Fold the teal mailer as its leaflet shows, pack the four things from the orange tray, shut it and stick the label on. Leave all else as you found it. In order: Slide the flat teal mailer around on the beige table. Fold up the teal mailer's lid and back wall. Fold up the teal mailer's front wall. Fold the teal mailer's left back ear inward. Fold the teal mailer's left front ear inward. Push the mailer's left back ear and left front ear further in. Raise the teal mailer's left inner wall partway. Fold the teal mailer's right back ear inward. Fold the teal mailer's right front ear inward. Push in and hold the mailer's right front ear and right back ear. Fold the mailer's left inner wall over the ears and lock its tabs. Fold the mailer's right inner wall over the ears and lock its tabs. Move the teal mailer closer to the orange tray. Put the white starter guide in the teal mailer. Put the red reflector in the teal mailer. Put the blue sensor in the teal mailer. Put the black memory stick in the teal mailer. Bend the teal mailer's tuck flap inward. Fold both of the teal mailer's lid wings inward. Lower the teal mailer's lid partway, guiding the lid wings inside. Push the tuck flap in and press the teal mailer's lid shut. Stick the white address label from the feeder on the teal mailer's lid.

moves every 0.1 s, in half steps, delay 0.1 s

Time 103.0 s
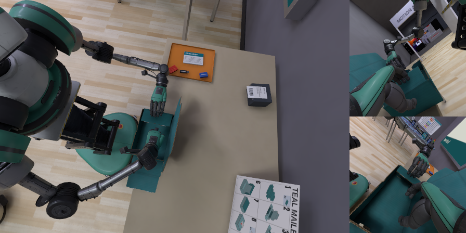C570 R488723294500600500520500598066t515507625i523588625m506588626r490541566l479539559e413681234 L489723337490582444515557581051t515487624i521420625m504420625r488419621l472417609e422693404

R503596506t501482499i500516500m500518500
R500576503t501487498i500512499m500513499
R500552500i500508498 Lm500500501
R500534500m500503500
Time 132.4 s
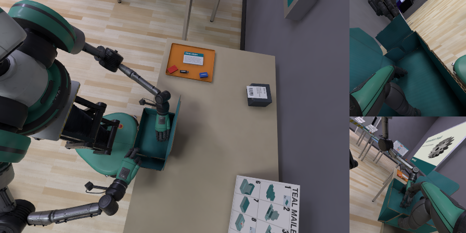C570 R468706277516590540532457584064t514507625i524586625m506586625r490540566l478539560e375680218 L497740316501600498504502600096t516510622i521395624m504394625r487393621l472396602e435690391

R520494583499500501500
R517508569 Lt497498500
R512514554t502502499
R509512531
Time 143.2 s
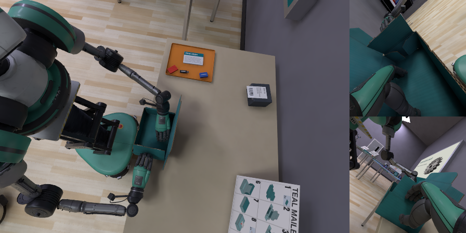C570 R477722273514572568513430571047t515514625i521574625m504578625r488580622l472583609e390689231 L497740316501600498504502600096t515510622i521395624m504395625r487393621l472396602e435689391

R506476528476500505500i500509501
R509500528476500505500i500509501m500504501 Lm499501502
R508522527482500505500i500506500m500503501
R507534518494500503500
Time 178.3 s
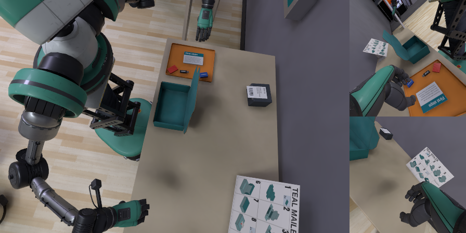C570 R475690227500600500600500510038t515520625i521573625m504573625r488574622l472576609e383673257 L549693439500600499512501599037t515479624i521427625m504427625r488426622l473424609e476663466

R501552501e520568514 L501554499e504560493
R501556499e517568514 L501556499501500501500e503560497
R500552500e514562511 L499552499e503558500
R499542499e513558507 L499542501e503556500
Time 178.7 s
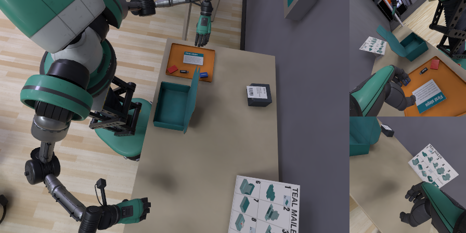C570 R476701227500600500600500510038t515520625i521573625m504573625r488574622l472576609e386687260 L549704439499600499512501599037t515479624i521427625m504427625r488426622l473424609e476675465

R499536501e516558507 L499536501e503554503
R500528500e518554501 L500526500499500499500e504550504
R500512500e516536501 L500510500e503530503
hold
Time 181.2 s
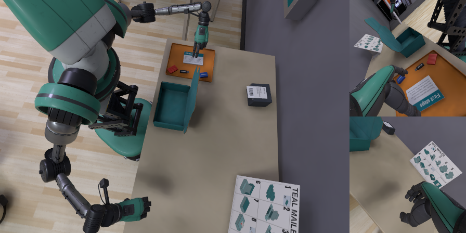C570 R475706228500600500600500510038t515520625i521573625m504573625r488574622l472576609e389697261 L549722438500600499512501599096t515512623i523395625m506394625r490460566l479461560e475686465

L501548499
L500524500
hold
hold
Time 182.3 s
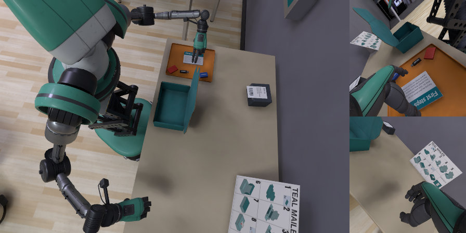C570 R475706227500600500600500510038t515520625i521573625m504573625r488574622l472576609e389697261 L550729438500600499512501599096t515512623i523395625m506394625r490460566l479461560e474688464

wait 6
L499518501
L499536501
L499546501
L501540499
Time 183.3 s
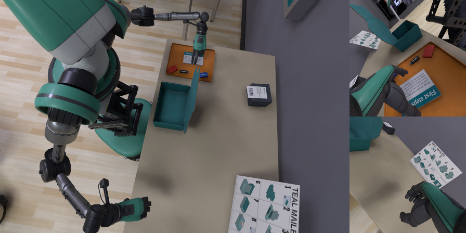C570 R475706227500600500600500510038t515520625i521573625m504573625r488574622l472576609e389697261 L550735438500600499512501599096t515512623i523395625m506394625r490460566l479461560e474689463

L500534500
L500524500
L500512500
hold
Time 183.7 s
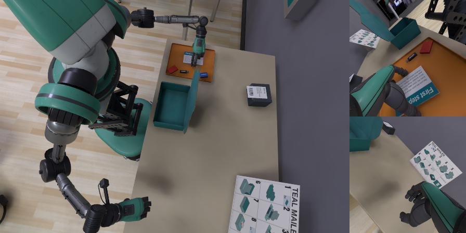C570 R475706227500600500600500510038t515520625i521573625m504573625r488574622l472576609e389697261 L550739438500600499512501599096t515512623i523395625m506394625r490460566l479461560e474690462

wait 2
Lt500496501i500502500m500501500
Lt500490502i500505501m500505501
Lm500506500
Lt500492501
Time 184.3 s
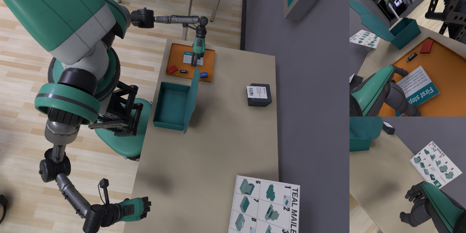C570 R475706227500600500600500510038t515520625i521573625m504573625r488574622l472576609e389697261 L550739438500600498512502599094t515507624i523401626m507395625r490460566l479461560e474691462

Lt500499500i501496498m500506500
Li501494498m500506500
Lm500507501
hold
Lm500506501
hold
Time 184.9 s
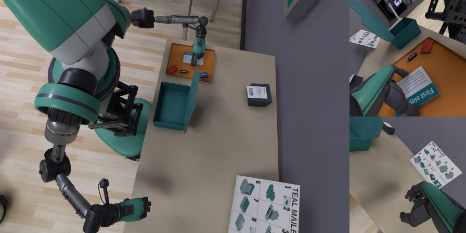C570 R475706227500600500600500510038t515520625i521573625m504573625r488574622l472576609e389697261 L550739438500600498512502599091t515507624i524400626m507402625r490460566l479461560e474691462

Li500496499
Lm500506501
hold
hold
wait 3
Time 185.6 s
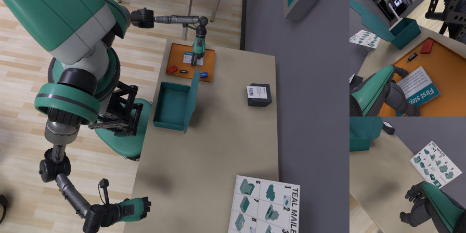C570 R475706227500600500600500510038t515520625i521573625m504573625r488574622l472576609e389697261 L550739438500600498512502599090t515505624i524398625m507402625r490460566l479461559e474691462

Lt500495501i500501500m500502500l500500499
Lt500488502i500504501m499505500r500500498l500500498
Lt500481502i500507502m499509500r500500497l500500497
Lt501480502i500507502m499511500r500500497
Li500506501m500512500r500500497l501500497
Lr500500497
Lr500500497l501500498
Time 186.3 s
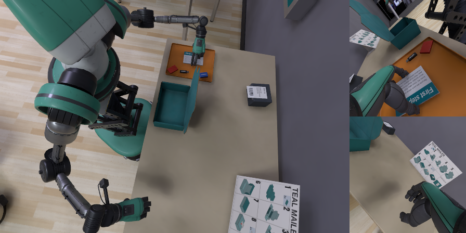C570 R475706227500600500600500510038t515520625i521573625m504573625r488574622l472576609e389697261 L550739438500600499512501599086t515503625i524402626m506402625r490460563l479460556e474690462

L499500501t500482501m500512500r500500497l500500498
L499488501
L499470499r500499497l500500498
L498454493
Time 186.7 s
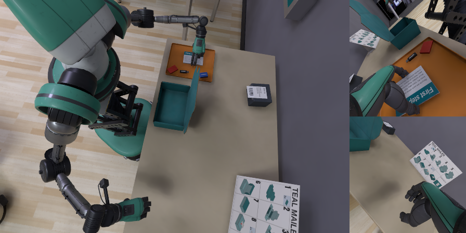C570 R475706228500600500600500510038t515520625i521573625m504573625r488574622l472576609e389697261 L549738438500600499512501599085t515502625i524402626m506403625r490460559l479460554e474690463

L494438483i499505501m500513500l500499498
L488420472r499499498
L478410454
L466418434
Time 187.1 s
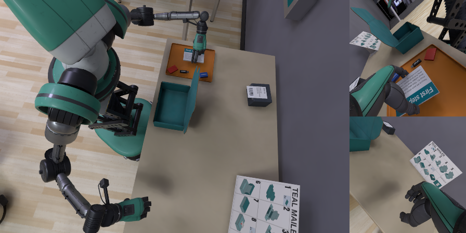C570 R475706228500600500600500510038t515520625i521573625m504573625r488574622l472576609e389697261 L548724434500600499512501599085t515502625i523402626m506403625r490459557l479459552e473688465

L453440416499502501500r500498499l500499499
L443468404
L436488397499502501500
L434494395
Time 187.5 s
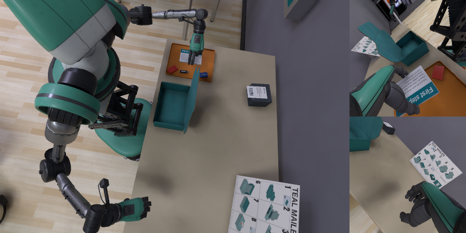C570 R475706227500600500600500510038t515520625i521573625m504573625r488574622l472576609e389697261 L539714417500600499513501599085t515502625i523402626m506403625r490457556l478458551e470691466

L434494395499502501500
L436496394
L443496392
L450498388497502500500
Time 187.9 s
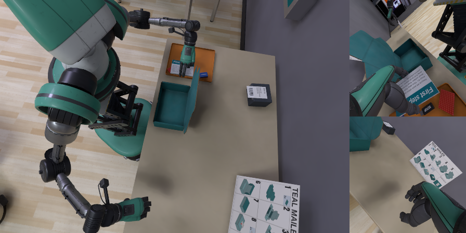C570 R475706228500600500600500510038t515520625i521573625m504573625r488574622l472576609e389697261 L526713396500600500514500599085t515502625i523402626m506403625r490457556l478458551e469695462

L461500385
L472502382
L482502380500502500500
L485504380
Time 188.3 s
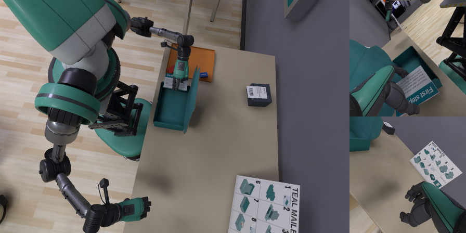C570 R475706228500600500600500510038t515520625i521573625m504573625r488574622l472576609e389697261 L518714369500600500515500599085t515502625i523402626m506403625r490457556l478458551e475700450

L485508380
L485514380t499483501
L488534400497502500500
L493570435
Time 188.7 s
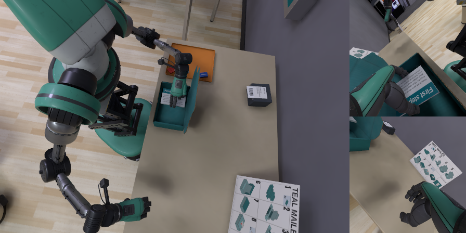C570 R475706227500600500600500510038t515520625i521573625m504573625r488574622l472576609e389697261 L515716348499600500516500599085t515502625i523402626m506403625r490457556l478458551e482703434

L497590472
L498586493
L501566501
L501548501
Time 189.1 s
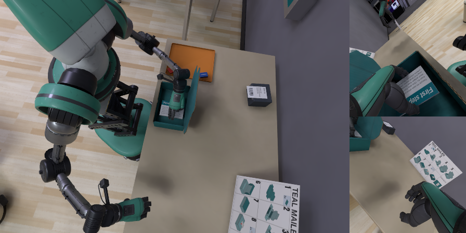C570 R475706228500600500600500510038t515520625i521573625m504573625r488574622l472576609e389697261 L515732342499600499516501599085t515502625i523402626m506403625r490457556l478458551e477707433

L501534501
L501526501
L501518501
hold
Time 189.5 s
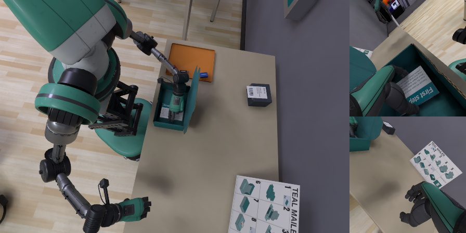C570 R475706227500600500600500510038t515520625i521573625m504573625r488574622l472576609e389697261 L515739342499600499516501599085t515502625i523402626m506403625r490457556l478458551e476708433

L500500500499500499500
hold
hold
Lt499487501i500504501m500510500
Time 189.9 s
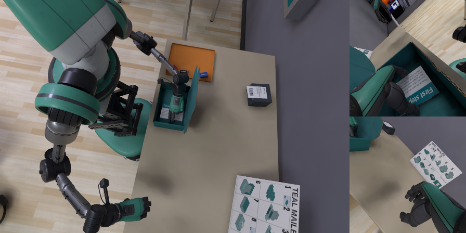C570 R475706227500600500600500510038t515520625i521573625m504573625r488574622l472576609e389697261 L515739342500600499516501599085t515502625i523402626m506403625r490457556l478458551e475708433

Lt500496500i500501500m500503500
Lt500501500i500499500m500499500
Lt500501500i500498500
Lt500501501i500498500m500498500
Lt500502500i500498499m500498500
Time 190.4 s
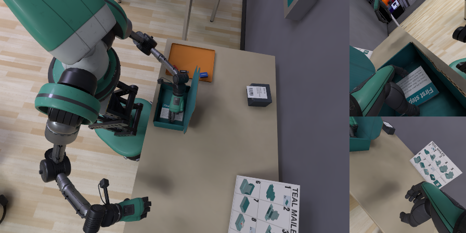C570 R475706227500600500600500510038t515520625i521573625m504573625r488574622l472576609e389697261 L515739342500600499516501599089t514505624i523400626m506401625r490457556l478458551e475708433

Lt500505499i500497499m500493500r500501501l500501501
Lt501506499i500496499r500501502
Lr500502506l501502505
Lr500501504l501501504
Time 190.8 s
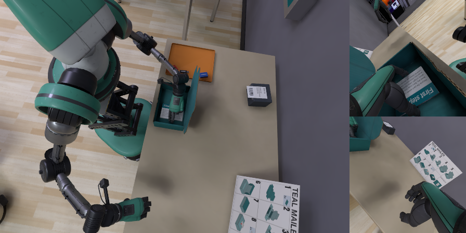C570 R475706227500600500600500510038t515520625i521573625m504573625r488574622l472576609e389697261 L515739342500600499516501599096t515510624i523397625m506395625r490458557l478459552e475708433

Lr500503504l501502504
Li500499500r500501505l500500504
Ll500500504
hold
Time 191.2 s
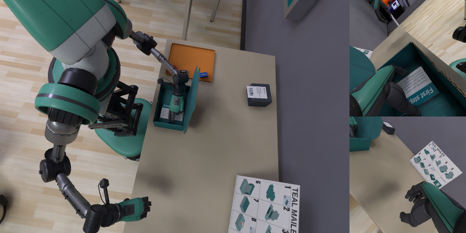C570 R475706227500600500600500510038t515520625i521573625m504573625r488574622l472576609e389697261 L515739342500600499516501599096t515511623i524395625m506394625r490460564l478461558e475708433

hold
Lr500500501
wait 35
L499490501
L499476501
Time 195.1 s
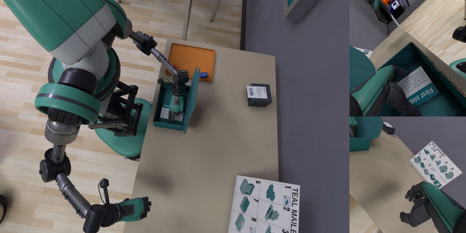C570 R475706227500600500600500510038t515520625i521573625m504573625r488574622l472576609e389697261 L515739342500600499516501599096t515511623i523396625m506394625r490460566l478461560e476708433

L500450500
L500428500e518490490
L500404503
L502394516501496501500
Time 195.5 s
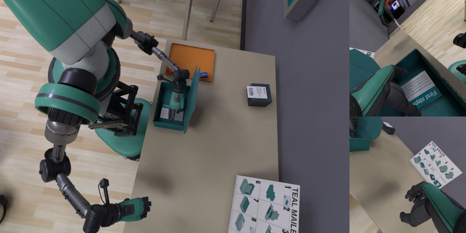C570 R475706227500600500600500510038t515520625i521573625m504573625r488574622l472576609e389697261 L515726343500600498516502599096t515511623i523396625m506394625r490460566l478461560e479706432

L504416554501490501500
L505450593501484501500
L505480619500480500500
L505492624500478500500
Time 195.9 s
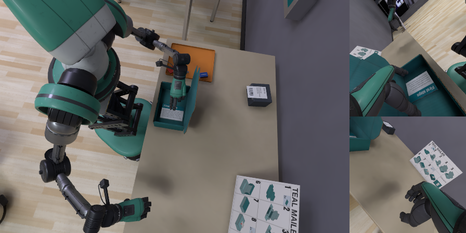C570 R475706227500600500600500510038t515520625i521573625m504573625r488574622l472576609e389697261 L516713358500600498507502600096t515511623i523396625m506394625r490460566l478461560e477702443

L507498626501478501500e437486592
L508498624501478501500
L505504624501474501500
L504512623501468501500
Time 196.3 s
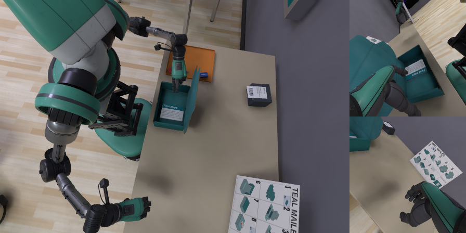C570 R475706227500600500600500510038t515520625i521573625m504573625r488574622l472576609e389697261 L517712383501600498490502599096t515511623i523396625m506394625r490460566l478461560e464698462

L501526623501460501500e394476561
L500536619500454500500e382490539
L498544615500450500500e377502515
L498550606501450501500e388508498
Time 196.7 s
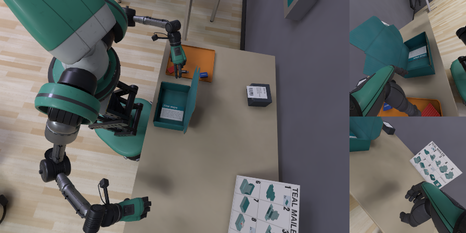C570 R475706228500600500600500510038t515520625i521573625m504573625r488574622l472576609e389697261 L517718407501600497461503592096t515511623i523396625m506394625r490460566l478461560e441696470

L497556578501462501500
L498558545503476500500
L500540520
hold
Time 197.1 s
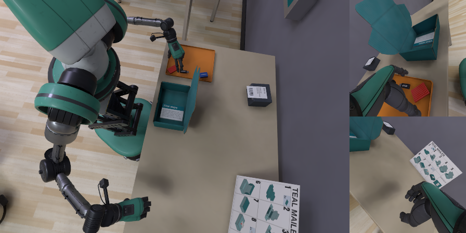C570 R475706228500600500600500510038t515520625i521573625m504573625r488574622l472576609e389697261 L517728418501600498444502583096t515511623i523396625m506394625r490460566l478461560e428698468

hold
hold
Lt500494501i500502500m500504500
Lt500488501i500508500m500510500
Lt500485501i500511500m500513501
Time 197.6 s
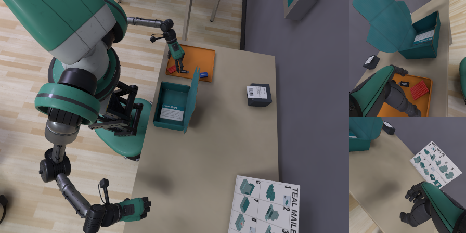C570 R475706228500600500600500510038t515520625i521573625m504573625r488574622l472576609e389697261 L517729418501600498444502583096t515508624i523399626m506396625r490460566l478461560e428697468

Lt500488500m500513500
Lt499489499i500509499m500513500
Lt499495500i500511500m500511500
Lt500494500i500505500m500505500
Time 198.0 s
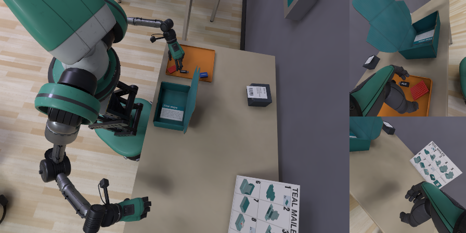C570 R475706227500600500600500510038t515520625i521573625m504573625r488574622l472576609e389697261 L517729418501600499444502583065t515492624i523411625m506413625r490460566l478461560e428697468

Lt500497500i500505500m500504500
Lt500494500i500501500m500501500r500500499
Lt500499500i500502500m500502500r500499500
L500502500t500496500i500503500m500503500r500500499
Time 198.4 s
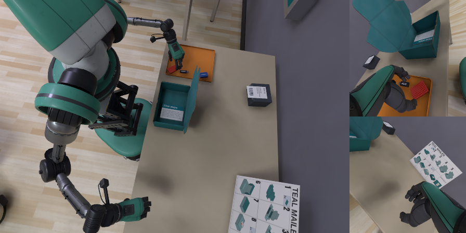C570 R475706227500600500600500510038t515520625i521573625m504573625r488574622l472576609e389697261 L517729418501600499444502583054t515487624i523417625m506418625r490460566l478461560e428697468

L500518503t500501500i500501500m500501500r500500501
L499534504
L499544504m500499500
L500540503
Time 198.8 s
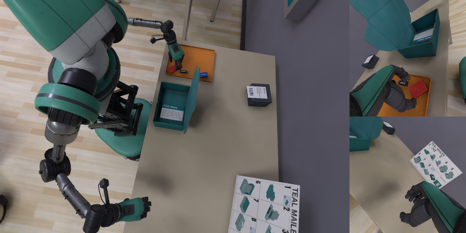C570 R475706227500600500600500510038t515520625i521573625m504573625r488574622l472576609e389697261 L517734419501600498444502583053t515487624i523419625m506419625r490460566l478461560e427698467

L501532501t500501500
L500524500
L500514500
hold
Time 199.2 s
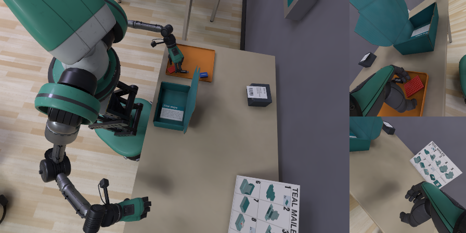C570 R475706227500600500600500510038t515520625i521573625m504573625r488574622l472576609e389697261 L517739419501600499444502583054t515488624i523418625m506419625r490460567l478461560e426699466

hold
hold
L500504500t501495500i500505500m500505500
hold
Lm500505500
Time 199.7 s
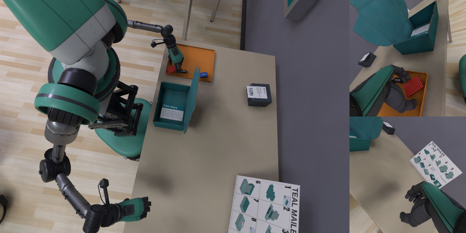C570 R475706227500600500600500510038t515520625i521573625m504573625r488574622l472576609e389697261 L517739419501600499444501583052t515488624i523421625m506421625r490460567l478461560e426699467

Lt500495500i500505500m500505500
Li500505500m500505500
Lt500499500i500505500m500505500
Li500505500m500505500
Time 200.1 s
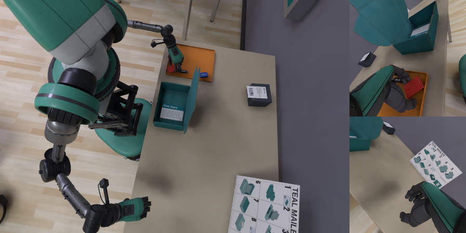C570 R475706227500600500600500510038t515520625i521573625m504573625r488574622l472576609e389697261 L517739419501600499444501583045t515487624i523427625m506427625r490460567l478461560e426699467

Li500505500m500505500
Li500505500m500505500
Li500505500m500505500
Li501500500m500505500
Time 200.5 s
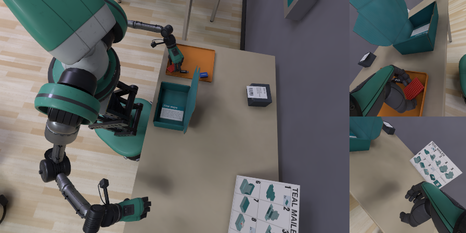C570 R475706227500600500600500510038t515520625i521573625m504573625r488574622l472576609e389697261 L517739419501600499444501583040t515488624i523432626m506434625r490460567l478461560e426699467

Lm500505500
Lt500497500i500502500m500501500
Lt501490500i499506499m500502499r500500498l501500499
Lt501483498i499509498m500505497r500500497l501500497
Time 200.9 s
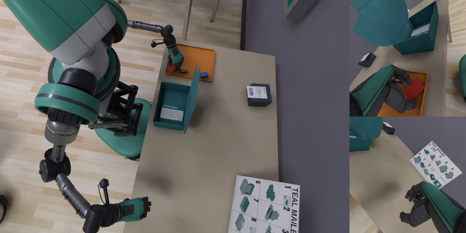C570 R475706227500600500600500510038t515520625i521573625m504573625r488574622l472576609e389697261 L517739419501600499444501583038t515488624i524433626m506436625r490460566l479461559e426699467

L500500500t501479497i499509497m500508496
L500488500m500507497r500500497
L499474499t501480497i499510497m500508497r500500497l500500498
L499456496i499510498l500500498
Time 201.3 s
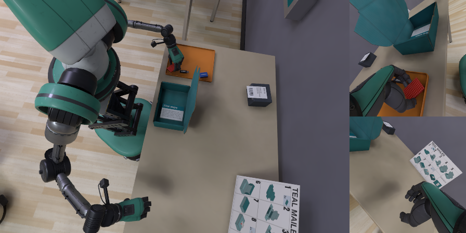C570 R475706228500600500600500510038t515520625i521573625m504573625r488574622l472576609e389697261 L517737419501600499444502583036t514486624i524434625m507436625r490460562l479461556e426698467

L497440489t502480497r500500497l501499498
L498416476r500500497l501499498
L498404459499502501500
L496416429499504504500m499509497r500499497l500500498
